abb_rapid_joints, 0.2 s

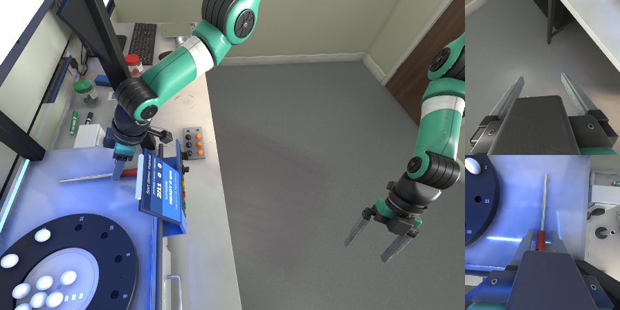R joints 28 26 49 -15 -50 39, 402 -465 253, 28 -37 -89, -85 -52 -5, 38. L joints 0 -6 78 0 -43 0, 329 200 199, 48 0 -88, 0 -100 0, 80. Torso joints 548. Base. Camera 566 -114 760, -53 -15 -83, -37 93 7
T_ROB_R: MoveAbsJ [27.6,25.6,48.6,-15.2,-50.1,39.1], vmax, fine, tool0;
T_ROB_R: g_MoveTo 37.6;
T_ROB_L: MoveAbsJ [0.0,-6.3,77.9,0.1,-42.8,-0.1], vmax, fine, tool0;
T_ROB_L: g_MoveTo 80.0;
Set_torso [547.7];
Set_base [0.0,0.0,0.0];

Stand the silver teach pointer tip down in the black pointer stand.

T_ROB_R: MoveAbsJ [28.3,30.1,39.2,-13.2,-47.5,38.3], vmax, fine, tool0;
Set_base [0.0,-0.1,0.0];
